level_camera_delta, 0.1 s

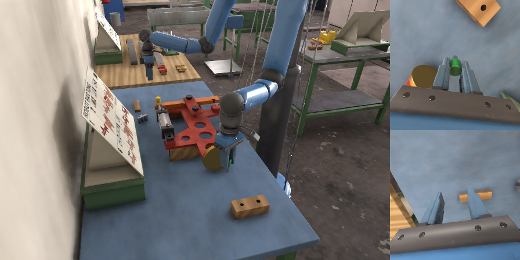R -252 614 1528, 0 100 0, 29 0 -96, 46. L 116 631 791, 0 100 -1, -73 0 -69, 22. Base. Camera 765, 0 54 84, 100 0 0

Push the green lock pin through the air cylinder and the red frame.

R500500500 L456487540501501500478 B500500500
